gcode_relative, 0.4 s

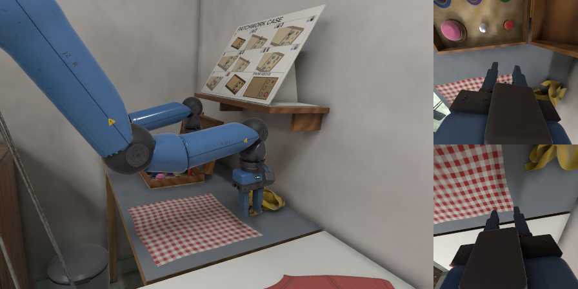R 609 -144 71, 8 1 -100, 100 3 8, 34. L 583 194 96, 11 7 -99, 95 -29 8, 34. Base. Camera 185 -682 420, 47 85 -24, 88 -47 6

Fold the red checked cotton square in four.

T1 G91 G1 X17.5 Y-12.1 Z-5.8 A-0.3 B4.0 C0.6 S34.3
T2 G91 G1 X22.9 Y-58.9 Z-22.8 A-2.8 B4.5 C13.4 S34.3
